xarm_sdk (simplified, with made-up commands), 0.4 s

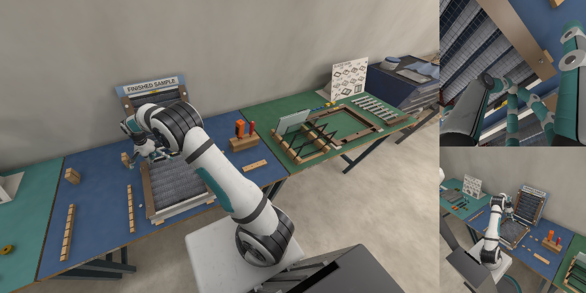R 634 293 121, -1 0 -100, 100 -9 -1, 14, tips 0 -15 145, 101 -33 138, 9 12 145, -9 12 146, -106 -35 135. Base. Camera 14 158 845, 59 -26 -77, -40 -92 0
arm.set_servo_cartesian([633.9, 292.6, 121.2, -179.7, 0.2, 85.0])
arm.set_gripper_position(76)
arm.move_thumb(0.0, -14.8, 145.4)
arm.move_index(101.4, -33.1, 138.4)
arm.move_middle(9.1, 12.1, 145.3)
arm.move_ring(-9.3, 12.2, 145.5)
arm.move_little(-105.9, -34.5, 135.4)
base.move(0.0, 0.0, 0.0)

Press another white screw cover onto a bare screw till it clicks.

arm.set_servo_cartesian([649.5, 344.9, 111.4, -179.9, -0.1, 85.0])
arm.set_gripper_position(65)
arm.move_thumb(0.0, -13.4, 144.8)
arm.move_index(100.7, -33.1, 137.9)
arm.move_middle(8.4, 11.3, 144.7)
arm.move_ring(-8.4, 11.6, 144.8)
arm.move_little(-106.4, -35.1, 134.1)
base.move(0.1, 0.2, 0.0)
